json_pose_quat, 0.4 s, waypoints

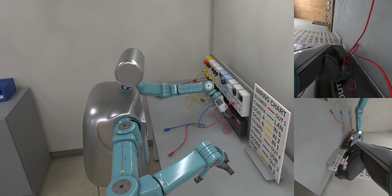R 441 -341 229, 67 0 -74, -1 100 0, 15, tips 17 26 106, 17 68 108, 6 43 74. L 672 252 72, 59 -2 -80, 3 100 0, 8, tips 18 -30 107, 18 -64 108, 6 -43 76. Base. Camera 125 -1099 921, 4 90 -44, 99 -9 -9
{"right": {"position": [0.441, -0.341, 0.229], "rotation": [0.360, -0.002, 0.933, 0.002], "gripper": 0.015, "thumb": [0.017, 0.026, 0.106], "index": [0.017, 0.068, 0.108], "middle": [0.006, 0.043, 0.074]}, "left": {"position": [0.672, 0.252, 0.072], "rotation": [0.312, 0.012, 0.950, -0.005], "gripper": 0.008, "thumb": [0.018, -0.030, 0.107], "index": [0.018, -0.064, 0.108], "middle": [0.006, -0.043, 0.076]}, "base": [0.000, 0.000, 0.000]}

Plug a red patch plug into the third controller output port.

{"right": {"rotation": [0.362, -0.003, 0.932, 0.000], "thumb": [0.018, 0.026, 0.106], "middle": [0.006, 0.043, 0.073]}, "left": {"position": [0.652, 0.254, 0.068], "rotation": [0.348, -0.001, 0.937, 0.001], "gripper": 0.005, "thumb": [0.018, -0.033, 0.107], "index": [0.018, -0.060, 0.108], "middle": [0.006, -0.044, 0.075]}}
